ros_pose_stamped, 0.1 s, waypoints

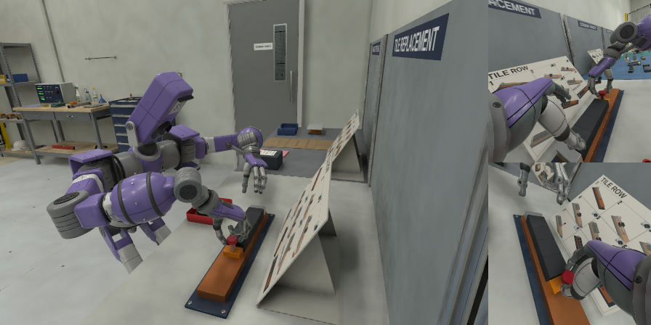R 597 -59 84, -1 0 -100, 49 87 -1, 29, tips 15 26 124, 23 70 125, 6 70 124, -10 40 66. L 514 136 138, 20 -50 -85, -88 29 -38, 86, tips 15 4 124, 24 -97 126, 7 -97 125, -10 -40 66. Base. Camera 1081 -535 561, -62 70 -35, 76 65 -5
right_pose: {position: {x: 0.5972, y: -0.0587, z: 0.0843}, orientation: {x: -0.252, y: -0.968, z: 0.002, w: 0.003}}
right_gripper: {position: 0.0286}
right_thumb: {thumb_x: 0.0154, thumb_y: 0.0262, thumb_z: 0.1235}
right_index: {index_x: 0.0233, index_y: 0.0698, index_z: 0.1248}
right_middle: {middle_x: 0.0065, middle_y: 0.0699, middle_z: 0.1242}
right_ring: {ring_x: -0.0100, ring_y: 0.0403, ring_z: 0.0657}
left_pose: {position: {x: 0.5138, y: 0.1358, z: 0.1378}, orientation: {x: 0.530, y: -0.801, z: 0.272, w: 0.057}}
left_gripper: {position: 0.0862}
left_thumb: {thumb_x: 0.0146, thumb_y: 0.0039, thumb_z: 0.1245}
left_index: {index_x: 0.0237, index_y: -0.0971, index_z: 0.1258}
left_middle: {middle_x: 0.0067, middle_y: -0.0974, middle_z: 0.1254}
left_ring: {ring_x: -0.0098, ring_y: -0.0404, ring_z: 0.0657}
base: {forward: 0.0000, left: 0.0000, turn_left: 0.000}

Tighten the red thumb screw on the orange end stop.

right_pose: {position: {x: 0.5981, y: -0.0581, z: 0.0837}, orientation: {x: -0.029, y: -1.000, z: 0.003, w: 0.002}}
right_gripper: {position: 0.0222}
right_thumb: {thumb_x: 0.0158, thumb_y: 0.0288, thumb_z: 0.1232}
right_index: {index_x: 0.0237, index_y: 0.0685, index_z: 0.1246}
right_middle: {middle_x: 0.0065, middle_y: 0.0682, middle_z: 0.1245}
right_ring: {ring_x: -0.0099, ring_y: 0.0403, ring_z: 0.0658}
left_pose: {position: {x: 0.5143, y: 0.1352, z: 0.1372}, orientation: {x: 0.529, y: -0.801, z: 0.272, w: 0.057}}
left_thumb: {thumb_x: 0.0147, thumb_y: 0.0038, thumb_z: 0.1245}
left_index: {index_x: 0.0237, index_y: -0.0970, index_z: 0.1259}
left_middle: {middle_x: 0.0067, middle_y: -0.0976, middle_z: 0.1254}
left_ring: {ring_x: -0.0098, ring_y: -0.0407, ring_z: 0.0642}
base: {forward: 0.0004, left: -0.0004, turn_left: -0.001}
